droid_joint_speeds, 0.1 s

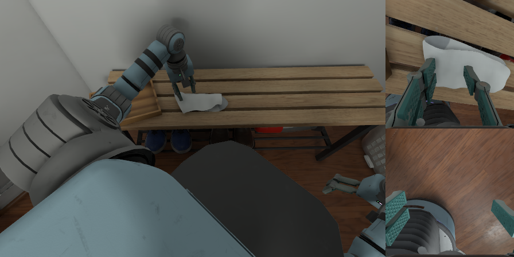R joints 32 0 83 0 -115 0, 455 -212 490, 0 0 -100, 0 -100 0, 120. L joints 20 42 92 45 -102 66, 412 406 521, 15 -5 -99, 88 -45 15, 44. Torso joints 12. Camera 81 48 1078, 36 35 -86, 69 -72 -1

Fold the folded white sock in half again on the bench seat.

[0.00, 0.00, -0.01, 0.00, 0.01, 0.00, 0.00, -0.55, 0.45, 0.15, 0.45, 0.63, 0.39, 0.64, 0.000]
